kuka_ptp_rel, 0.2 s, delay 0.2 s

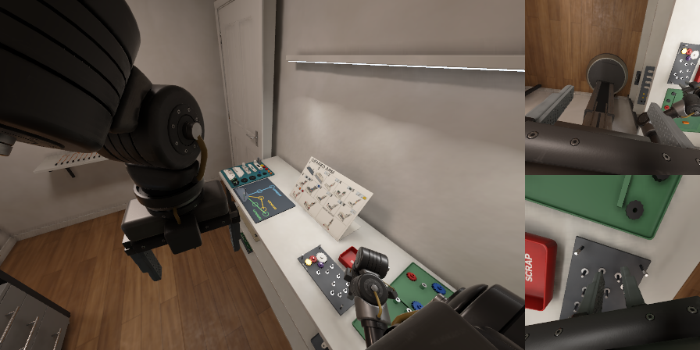R joints -9 -1 36 118 14 -111 93, 273 -456 65, 1 0 -100, -62 79 0, 26. L joints 141 4 -93 119 -60 43 -144, 315 -1 537, 0 0 -100, 0 -100 0, 110. Torso joints 935. Base. Head -23 34. Camera 130 -34 800, 76 -32 -56, -39 -92 0

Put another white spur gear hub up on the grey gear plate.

R: PTP_REL {A1 -2.48, A2 -3.51, A3 6.67, A4 2.46, A5 3.73, A6 0.39, A7 -7.97}
L: PTP_REL {A1 -0.02, A2 -0.05, A3 -0.06, A4 -0.11, A5 -0.02, A6 0.01, A7 -0.09}
